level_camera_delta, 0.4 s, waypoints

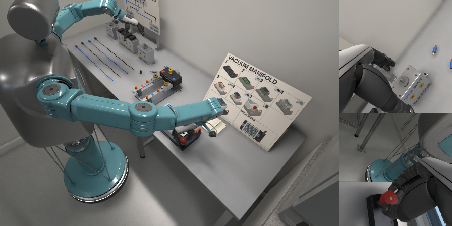R 55 771 492, 0 100 0, -100 0 3, 22, tips 15 27 124, 21 65 125, 4 62 125. L -223 623 1135, 0 100 0, -89 0 -45, 96, tips 15 12 123, 21 -106 124, 4 -106 125. Base. Camera 1636, -1 77 64, 100 1 0

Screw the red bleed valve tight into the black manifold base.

R500501499500572500485t503520494i499486496m500495498 L500500500 B500500500
